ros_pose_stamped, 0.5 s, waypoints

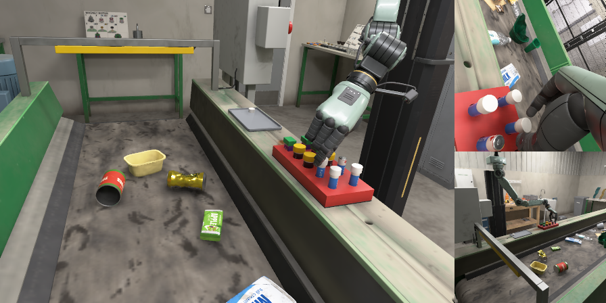R 573 479 283, 18 -22 -96, 82 57 2, 17, tips 19 31 149, 20 82 150, 8 52 86, -14 49 79. Base. Camera 997 1055 590, -29 -86 -41, -95 30 5
pose: {position: {x: 0.5725, y: 0.4790, z: 0.2828}, orientation: {x: 0.458, y: 0.877, z: -0.058, w: 0.133}}
gripper: {position: 0.0169}
thumb: {thumb_x: 0.0189, thumb_y: 0.0312, thumb_z: 0.1487}
index: {index_x: 0.0202, index_y: 0.0822, index_z: 0.1503}
middle: {middle_x: 0.0080, middle_y: 0.0521, middle_z: 0.0865}
ring: {ring_x: -0.0138, ring_y: 0.0486, ring_z: 0.0792}
base: {forward: 0.0000, left: 0.0000, turn_left: 0.000}

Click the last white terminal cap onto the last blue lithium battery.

pose: {position: {x: 0.5725, y: 0.4790, z: 0.3128}, orientation: {x: 0.458, y: 0.877, z: -0.058, w: 0.133}}
gripper: {position: 0.0170}
thumb: {thumb_x: 0.0191, thumb_y: 0.0310, thumb_z: 0.1487}
index: {index_x: 0.0197, index_y: 0.0811, index_z: 0.1502}
middle: {middle_x: 0.0077, middle_y: 0.0521, middle_z: 0.0892}
ring: {ring_x: -0.0137, ring_y: 0.0484, ring_z: 0.0791}
base: {forward: -0.0002, left: 0.0000, turn_left: 0.000}
